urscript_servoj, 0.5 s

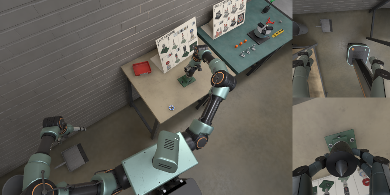R joints -41 134 70 -37 65 80, 518 -567 141, -1 0 -100, 10 99 0, 46, tips 0 -32 145, 12 31 146, -12 30 146. L joints -6 142 118 -44 63 -71, 410 360 230, 0 0 -100, 0 -100 0, 126, tips 0 75 145, 12 -74 147, -12 -74 147. Torso joints 672. Base. Camera 40 107 1248, 35 -22 -91, -45 -89 4
servoj([-0.7099, 2.3398, 1.2194, -0.6467, 1.1300, 1.3952]) # right
rq_move(162) # right
set_thumb([0.000, -0.032, 0.145]) # right
set_index([0.012, 0.031, 0.146]) # right
set_middle([-0.012, 0.030, 0.146]) # right
servoj([-0.1057, 2.4774, 2.0523, -0.7603, 1.0971, -1.2440]) # left
rq_move(0) # left
set_thumb([0.000, 0.075, 0.145]) # left
set_index([0.012, -0.074, 0.147]) # left
set_middle([-0.012, -0.074, 0.147]) # left
set_torso([0.672])
set_base([0.000, 0.000, 0.0000])

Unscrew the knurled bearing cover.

servoj([-0.7003, 2.3376, 1.2312, -0.6558, 1.1254, 0.2899]) # right
rq_move(192) # right
set_thumb([0.000, 0.003, 0.131]) # right
set_index([0.012, 0.004, 0.138]) # right
set_middle([-0.012, 0.004, 0.138]) # right
servoj([-0.1043, 2.4734, 2.0525, -0.7636, 1.0992, -1.2428]) # left
set_base([0.000, 0.000, 0.0001])
